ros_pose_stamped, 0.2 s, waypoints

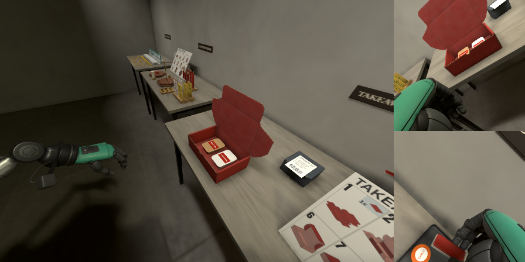R 325 -743 937, 1 -1 -100, 55 -84 1, 18, tips 15 31 124, 21 63 125, 4 64 125, -12 64 122, -28 61 109. L 437 245 943, 10 -14 -99, -56 81 -17, 21, tips 15 -29 124, 21 -65 125, 4 -65 125, -13 -65 121, -27 -67 109. Base. Head -5 35. Camera 120 -7 1361, 77 -7 -63, -9 -100 1
right_pose: {position: {x: 0.3249, y: -0.7431, z: 0.9369}, orientation: {x: 0.958, y: 0.287, z: 0.002, w: 0.005}}
right_gripper: {position: 0.0176}
right_thumb: {thumb_x: 0.0150, thumb_y: 0.0308, thumb_z: 0.1237}
right_index: {index_x: 0.0214, index_y: 0.0630, index_z: 0.1249}
right_middle: {middle_x: 0.0040, middle_y: 0.0638, middle_z: 0.1251}
right_ring: {ring_x: -0.0121, ring_y: 0.0637, ring_z: 0.1216}
right_little: {little_x: -0.0277, little_y: 0.0612, little_z: 0.1093}
left_pose: {position: {x: 0.4375, y: 0.2453, z: 0.9429}, orientation: {x: -0.294, y: 0.952, z: -0.081, w: 0.027}}
left_gripper: {position: 0.0207}
left_thumb: {thumb_x: 0.0148, thumb_y: -0.0291, thumb_z: 0.1243}
left_index: {index_x: 0.0211, index_y: -0.0645, index_z: 0.1253}
left_middle: {middle_x: 0.0037, middle_y: -0.0651, middle_z: 0.1254}
left_ring: {ring_x: -0.0127, ring_y: -0.0652, ring_z: 0.1215}
left_little: {little_x: -0.0274, little_y: -0.0671, little_z: 0.1093}
base: {forward: 0.0000, left: 0.0000, turn_left: 0.000}
head: {pan: -0.086, tilt: 0.612}

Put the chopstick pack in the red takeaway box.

right_pose: {position: {x: 0.3337, y: -0.7092, z: 0.9728}, orientation: {x: 0.949, y: 0.316, z: 0.002, w: 0.000}}
right_gripper: {position: 0.0024}
right_thumb: {thumb_x: 0.0148, thumb_y: 0.0420, thumb_z: 0.1207}
right_index: {index_x: 0.0211, index_y: 0.0560, index_z: 0.1229}
right_middle: {middle_x: 0.0042, middle_y: 0.0614, middle_z: 0.1244}
right_ring: {ring_x: -0.0128, ring_y: 0.0616, ring_z: 0.1207}
right_little: {little_x: -0.0276, little_y: 0.0616, little_z: 0.1093}
left_pose: {position: {x: 0.4378, y: 0.2453, z: 0.9431}, orientation: {x: -0.294, y: 0.952, z: -0.082, w: 0.027}}
left_thumb: {thumb_x: 0.0149, thumb_y: -0.0289, thumb_z: 0.1243}
left_index: {index_x: 0.0211, index_y: -0.0649, index_z: 0.1253}
left_middle: {middle_x: 0.0037, middle_y: -0.0652, middle_z: 0.1254}
left_ring: {ring_x: -0.0127, ring_y: -0.0655, ring_z: 0.1214}
left_little: {little_x: -0.0273, little_y: -0.0675, little_z: 0.1093}
base: {forward: 0.0001, left: -0.0001, turn_left: 0.000}
